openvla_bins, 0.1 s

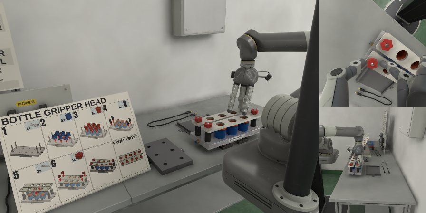R 386 -8 1092, 4 93 35, -51 32 -80, 38, tips 0 -32 176, 30 125 157, 0 30 178, -30 124 157. Base. Camera 524, -4 -93 -36

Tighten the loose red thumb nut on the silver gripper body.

128 128 128 128 128 128 63 128 128 128 128 128 128 128 128 128 128 128 128 128 128 128
